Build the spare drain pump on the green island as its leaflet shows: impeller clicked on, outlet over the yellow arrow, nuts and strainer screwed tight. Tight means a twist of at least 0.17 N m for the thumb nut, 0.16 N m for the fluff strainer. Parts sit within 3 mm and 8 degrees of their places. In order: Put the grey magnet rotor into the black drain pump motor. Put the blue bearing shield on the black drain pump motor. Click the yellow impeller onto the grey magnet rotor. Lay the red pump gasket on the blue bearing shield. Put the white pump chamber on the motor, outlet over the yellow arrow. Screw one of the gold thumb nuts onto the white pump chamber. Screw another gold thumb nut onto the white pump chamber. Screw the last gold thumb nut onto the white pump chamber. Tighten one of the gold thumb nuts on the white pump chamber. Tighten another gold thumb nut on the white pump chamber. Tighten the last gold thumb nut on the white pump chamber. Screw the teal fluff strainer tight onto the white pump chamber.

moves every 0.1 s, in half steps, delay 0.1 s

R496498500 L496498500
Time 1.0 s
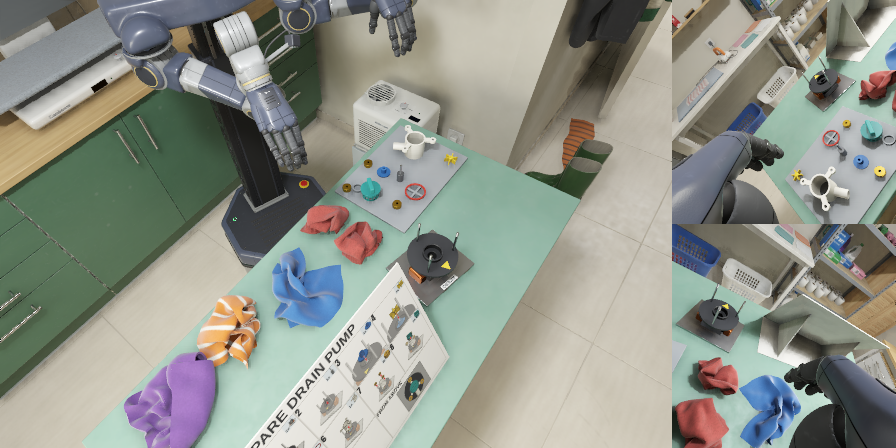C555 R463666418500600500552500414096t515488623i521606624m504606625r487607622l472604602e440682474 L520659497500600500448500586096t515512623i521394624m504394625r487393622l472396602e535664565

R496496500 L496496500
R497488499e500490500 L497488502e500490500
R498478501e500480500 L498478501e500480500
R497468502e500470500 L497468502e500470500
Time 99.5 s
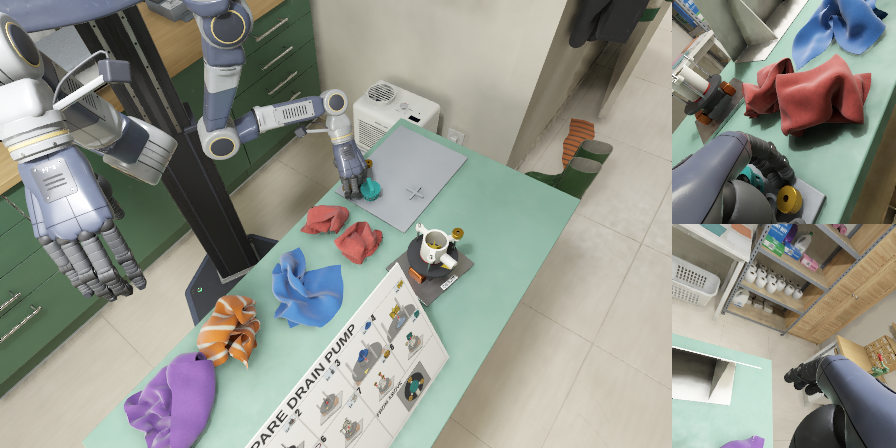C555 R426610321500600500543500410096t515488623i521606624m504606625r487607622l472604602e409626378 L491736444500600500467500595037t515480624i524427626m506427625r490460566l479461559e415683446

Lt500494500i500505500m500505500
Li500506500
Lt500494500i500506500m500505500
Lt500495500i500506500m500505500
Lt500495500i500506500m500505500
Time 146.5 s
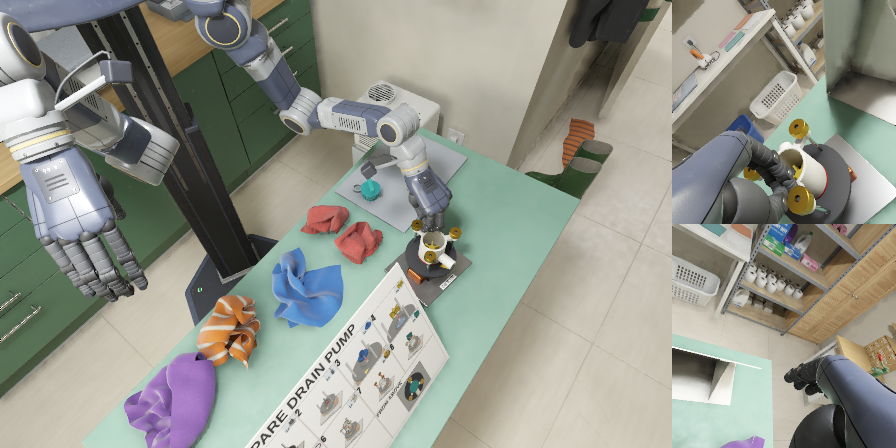C555 R427610321500600500543500410096t515488623i521606624m504606625r487607622l472604602e409626378 L536706390502600500445501583000t511447617i523443625m507440624r490457556l478458551e466680461

L484502501501538504500t506491496i498514495
L484502501501538504500
L482504504501540504500
L483504506501540504500m498513494
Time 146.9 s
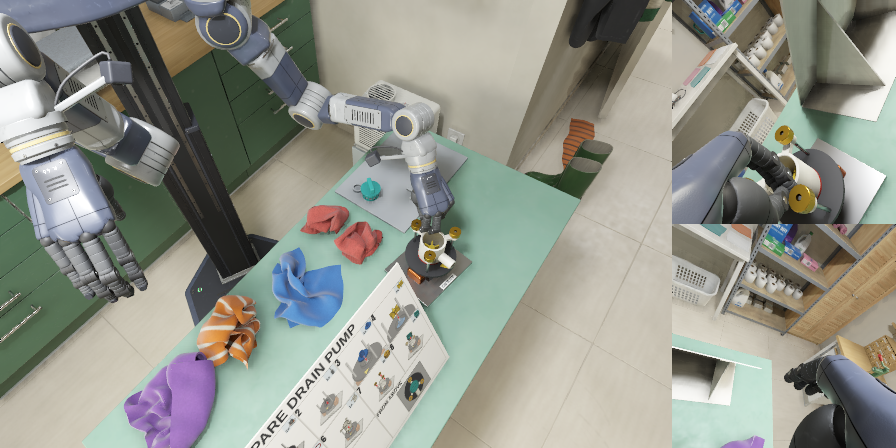C555 R426610321500600500543500410096t515488623i521606624m504606625r487607622l472604602e409626378 L536706389502600500471501596000t512447618i522444625m507441625r490457556l478458551e472677463

L485502505501536504500t505490495
L485502505501522504500i499513495
hold
hold
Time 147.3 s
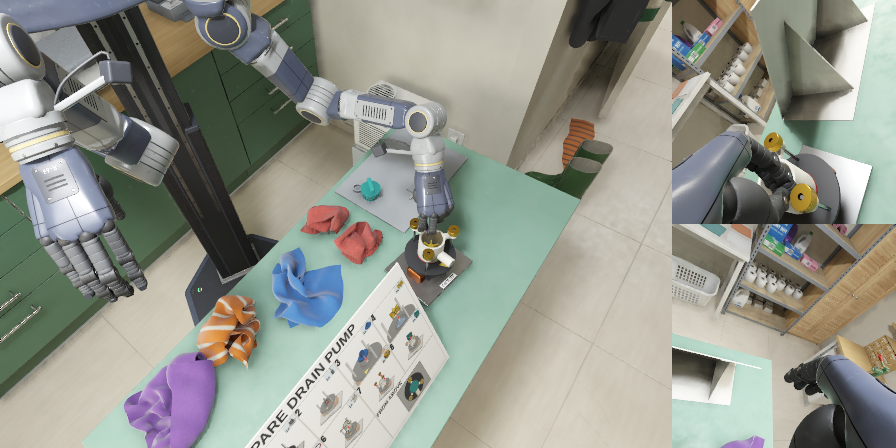C555 R426610321500600500543500410096t515488623i521606624m504606625r487607622l472604602e409626378 L535706389501600499490501600000t513447618i523446625m506441625r490457556l478458551e477674463

Lt505489495
hold
Li498511495
L487492506501494502500t504499499i499504497m500506496r500501502l500500501
L487480506501486502500t503516504i501492500m500496499r500502505l501502503
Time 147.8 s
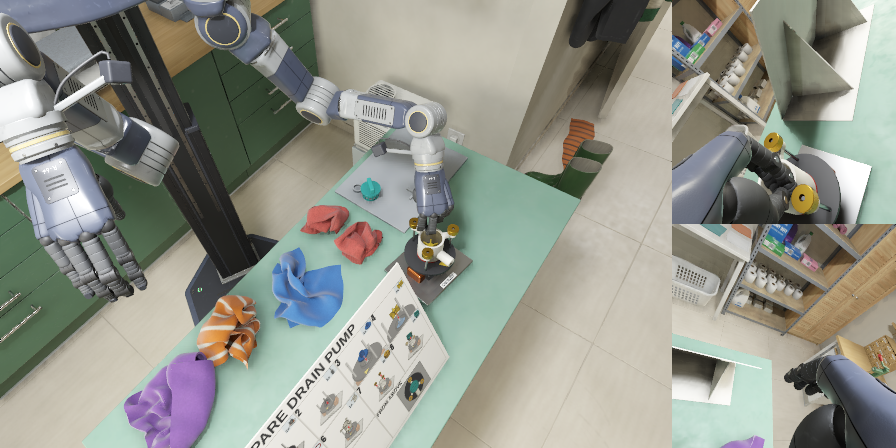C555 R426610321500600500543500410096t515488623i521606624m504606625r487607622l472604602e409626378 L535706389501600499491501600000t513447619i523447625m506441625r490457556l478458551e477674463

L487476505501484502500t502529506i502484501m500488501r500504507l501502507
L487478505503482501500t502521506i500498500m500496502r500502507
L491488503501472502500t501522503i499491500m501492501r500501505l500501504
L496496501501462502500t500509501i499495500m501496500r500499503l500500502
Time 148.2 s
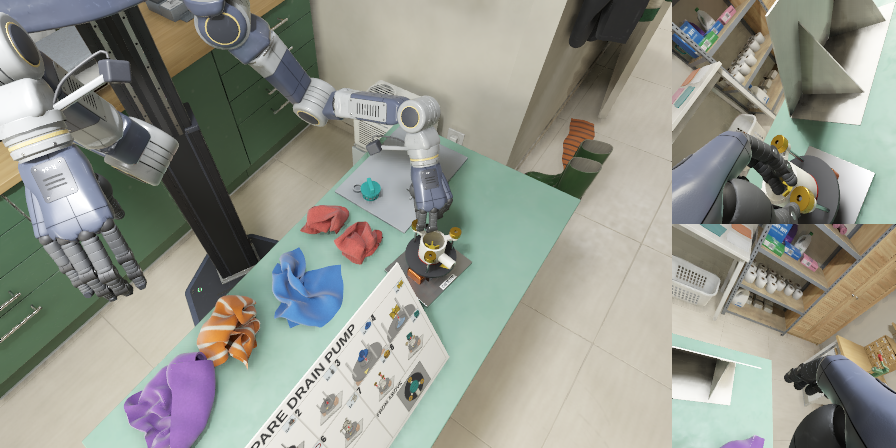C555 R426610321500600500543500410096t515488623i521606624m504606625r487607622l472604602e409626378 L534702390501600500479501598020t515469624i525434626m506433625r490460563l479461557e475676463

L500500500502448499500r500500502
L497500499500436500500t500501500l500500501
L494498500500444500500e474514492
L494496500500464500500
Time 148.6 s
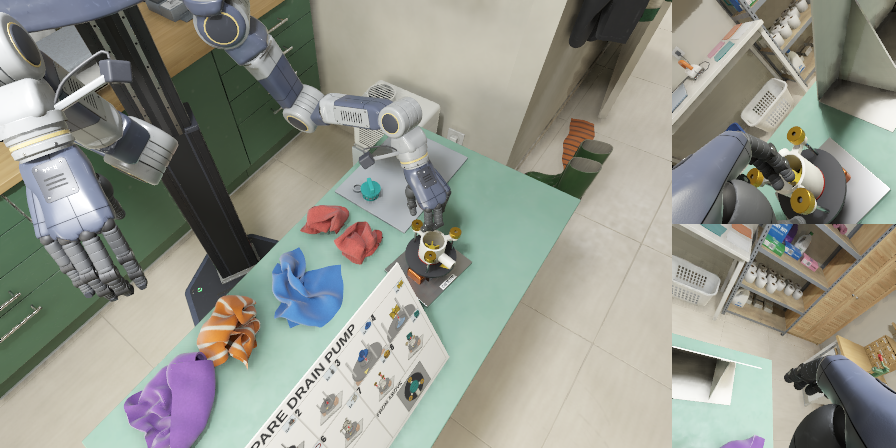C555 R426610321500600500543500410096t515488623i521606624m504606625r487607622l472604602e409626378 L533702390500600500443500582033t515478625i524429626m507430625r490460566l479461559e467680461

L494496502499482498500
hold
hold
L498500501
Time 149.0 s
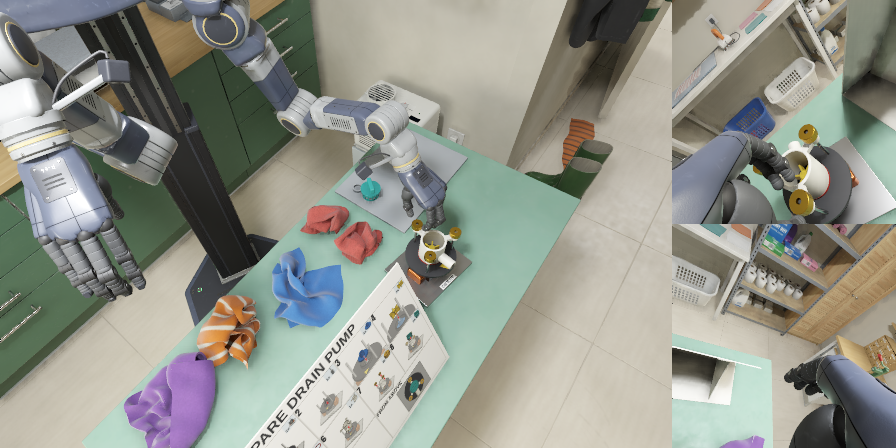C555 R426610321500600500543500410096t515488623i521606624m504606625r487607622l472604602e409626378 L533701390501600500429501571033t515477624i524429626m507430625r490460566l478461559e465681460

hold
hold
L494498502
hold
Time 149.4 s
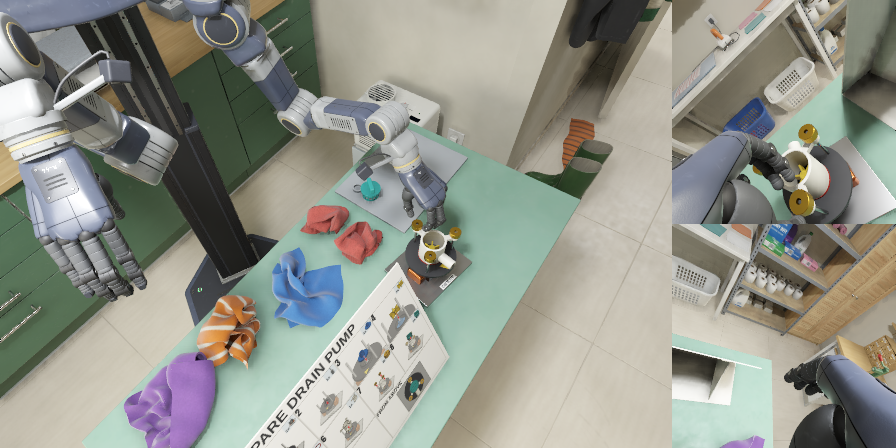C555 R426610321500600500543500410096t515488623i521606624m504606625r487607622l472604602e409626378 L533701390501600500430501571033t515477624i524429626m507430625r490460566l478461559e465681460

L494498502
L496498501
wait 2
L496500499t500499500i500501500m500501500
L496502499t500498500
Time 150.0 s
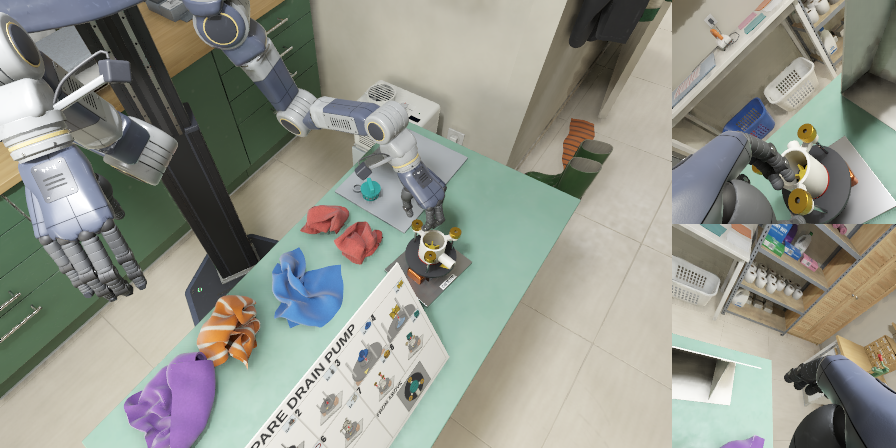C555 R426610321500600500543500410096t515488623i521606624m504606625r487607622l472604602e409626378 L533701390501600500430501571033t515477624i524429626m507430625r490460566l478461559e465681460

L493510498t500499500
L493518498t500496500i500505500m500504500
L496518499t500495500i500505500m500505500
L498512501500500500500i500506500m500505500
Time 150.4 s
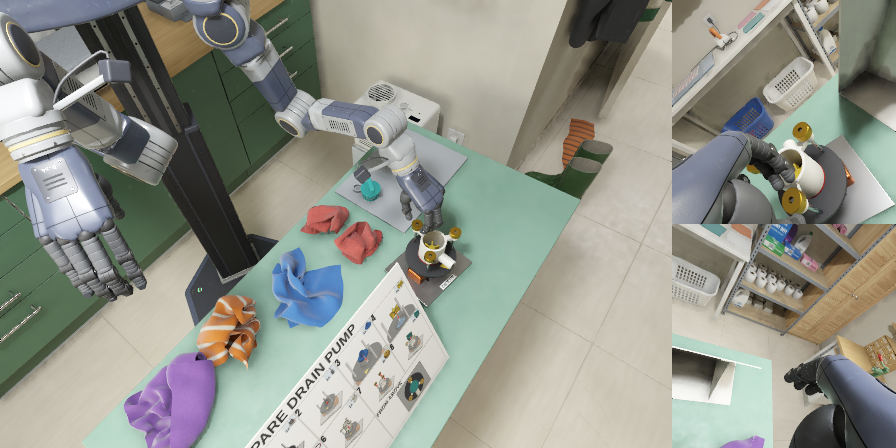C555 R426610321500600500543500410096t515488623i521606624m504606625r487607622l472604602e409626378 L532704390500600500430500571029t515475624i524431626m507431625r490460566l478461559e463682460

L497506503t500495500i500506500m500505500
L496502501500502500500t499500500i500506500m500505500
L498498501500514500500i500502500m500501500
L498498501500526500500t501489497i499505498m499505498r500500499l500500499
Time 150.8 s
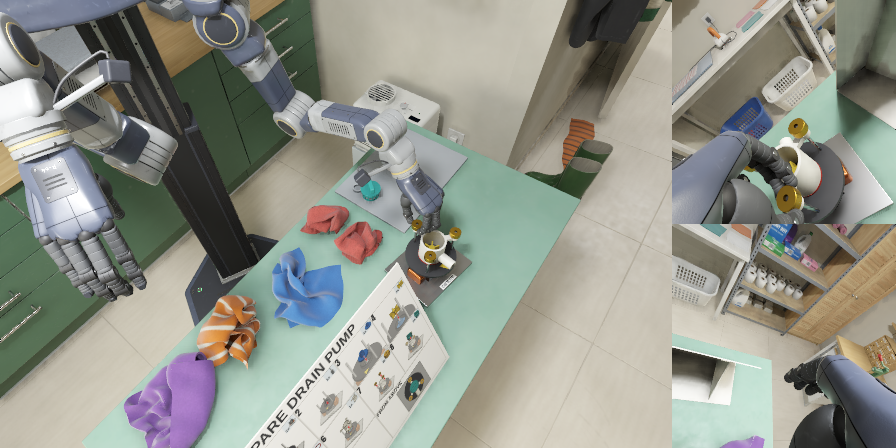C555 R426610321500600500543500410096t515488623i521606624m504606625r487607622l472604602e409626378 L532706390500600500430500571019t515471625i524437626m507436626r490460566l478461559e462682460

L497498503500532500500t502478492i498509496m499509495r500500497l501500497
L497498503500534500500t503471489i498513495m499512494
L496498501500534500500i498514495r500500497
L496496501500534500500t500474490i498515495m500512495r500500497l501499498
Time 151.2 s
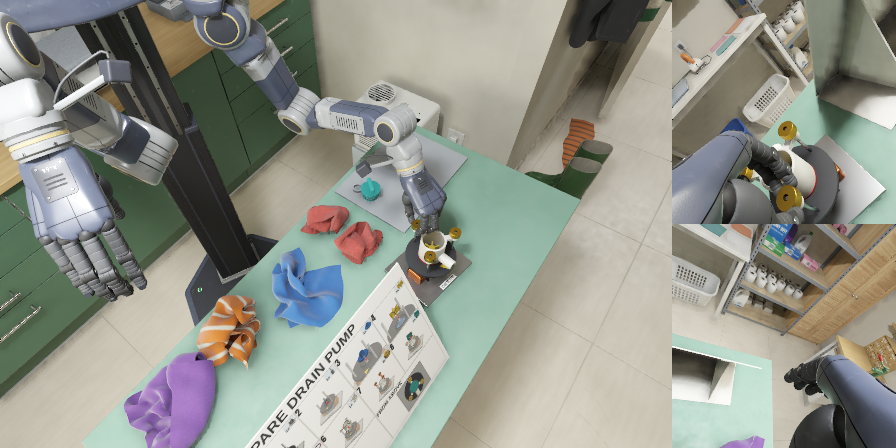C555 R426610321500600500543500410096t515488623i521606624m504606625r487607622l472604602e409626378 L532706390500600500448500586016t517469624i524437625m506438625r490460564l479461557e466680462

L496496501500532500500l501500498
L496498501500532500500r500500497l500500498e529484509
L496498501500534500500r500500497l500500498
L496498501500534500500
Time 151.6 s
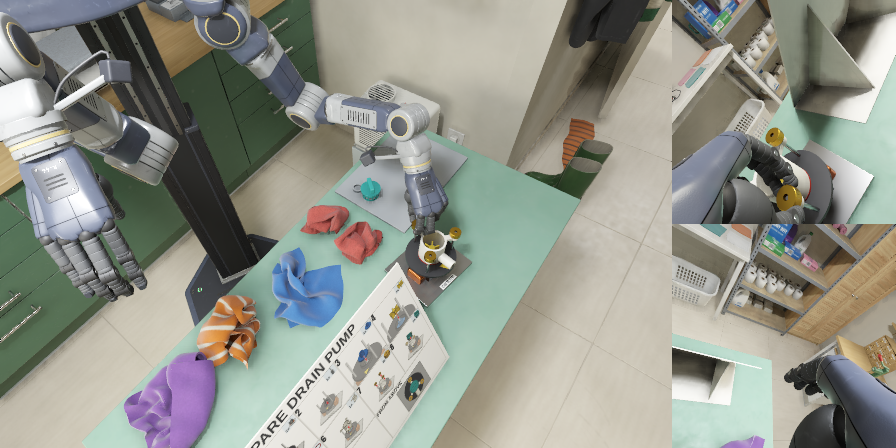C555 R426610321500600500543500410096t515488623i521606624m504606625r487607622l472604602e409626378 L532706390500600500471500596016t517469624i525438625m506438625r490460561l479461555e471678463

L496498501498534501500t499474490r500499497l500499498
L496496501498532501500
L496496501500518500500
Lt498474490r499499499l500499499
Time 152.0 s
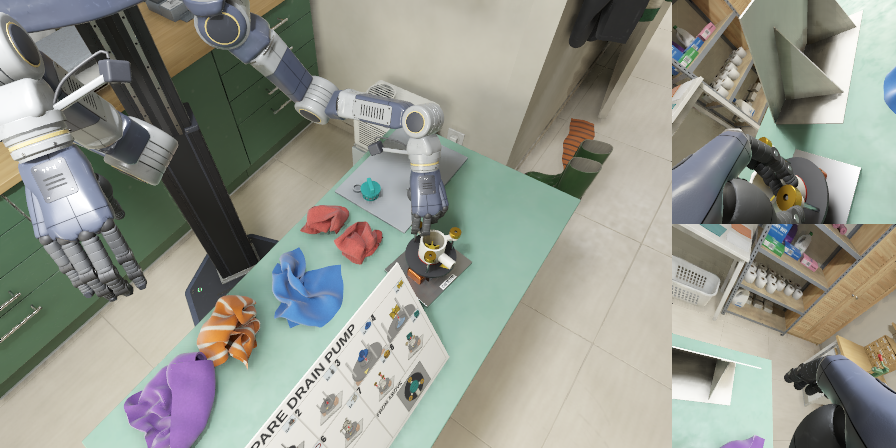C555 R426610321500600500543500410096t515488623i521606624m504606625r487607622l472604602e409626378 L532706390500600500497500600016t518469624i525438625m506438625r490460558l479460552e477674463

L496498501500502500500
hold
Lr500498499l500499499
L496498501500502500500
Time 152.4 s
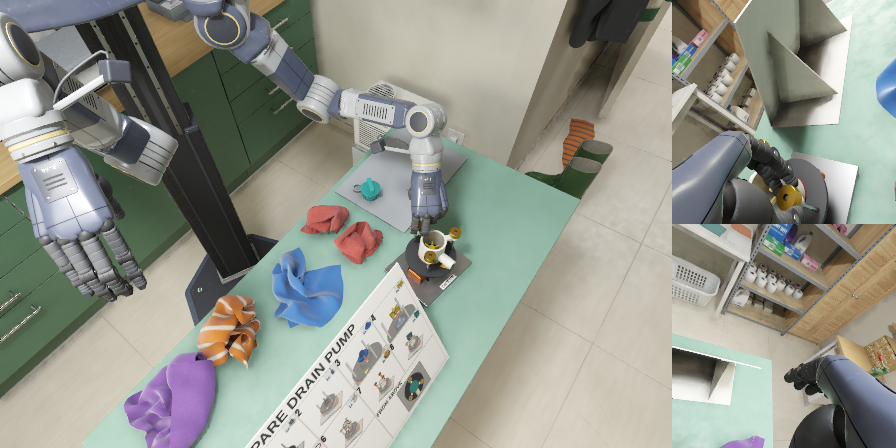C555 R426610321500600500543500410096t515488623i521606624m504606625r487607622l472604602e409626378 L532706390500600500499500600016t517469624i525438625m506438625r490459557l478459552e478674463

L496498501500514500500
L494498502500528500500
L494498502500532500500
L494498502500532500500
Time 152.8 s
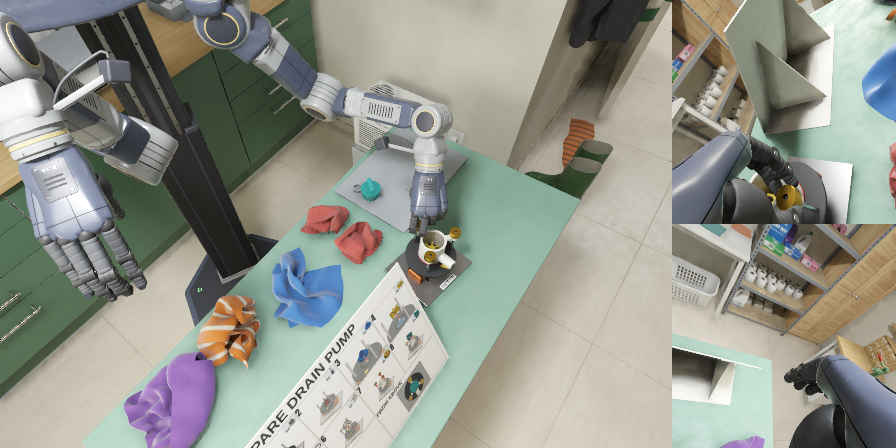C555 R426610321500600500543500410096t515488623i521606624m504606625r487607622l472604602e409626378 L532706390500600500513500599015t517469624i525438625m506438625r490457556l478458551e480672463

L494498502500534500500
L494498502500534500500t497474490
L494498502500532500500
L497498503500532500500
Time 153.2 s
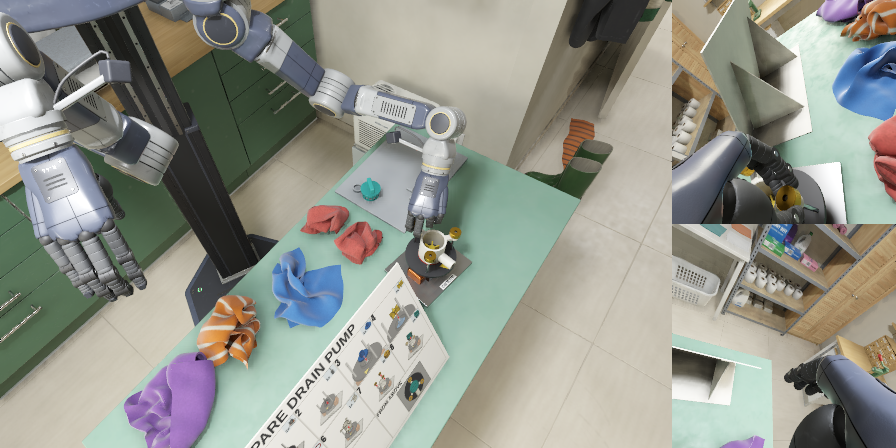C555 R426610321500600500543500410096t515488623i521606624m504606625r487607622l472604602e409626378 L532706390500600500540501592015t518469624i524440625m506438625r490457556l478458551e487667460

L497498503500534500500
L496498501500532500500
L498498501500518500500t495475489
hold
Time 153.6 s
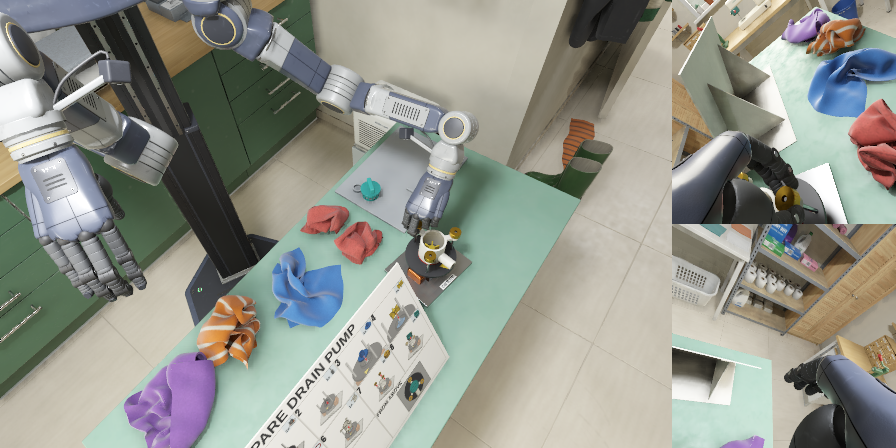C555 R426610321500600500543500410096t515488623i521606624m504606625r487607622l472604602e409626378 L532706390499600500557501582015t518468624i524440625m506438625r490457556l478458551e491663457

hold
hold
hold
L499498503501502497500
Lt493475490
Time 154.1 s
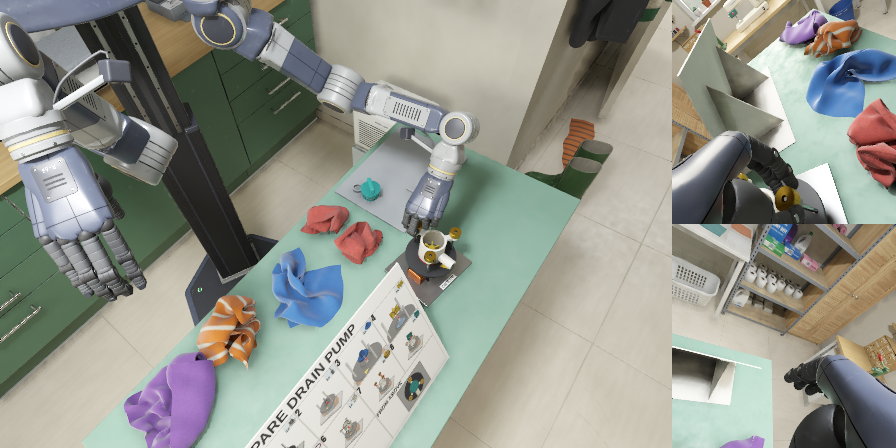C555 R426610321500600500543500410096t515488623i521606624m504606625r487607622l472604602e409626378 L532706390500600500557501582015t518468624i524440625m506438625r490457556l478458551e491663457

hold
hold
hold
L499498503500494500500t496487496i498506498m500507498e502496506
L499498503500486500500t500499500i500501500m500501500
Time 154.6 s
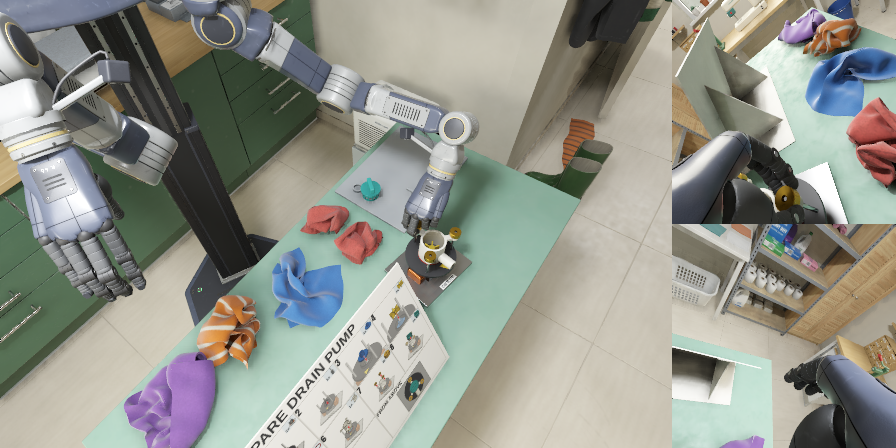C555 R426610321500600500543500410096t515488623i521606624m504606625r487607622l472604602e409626378 L532706390500600500558500582015t518468624i524440625m506438625r490457556l478458551e491663457

L499498503500482500500t500501500i500499500m500499500
L499496503500482500500
L498484501500484500500t500501499i500499499m500499499
L499470496500482500500t500503500i500498500m500498500
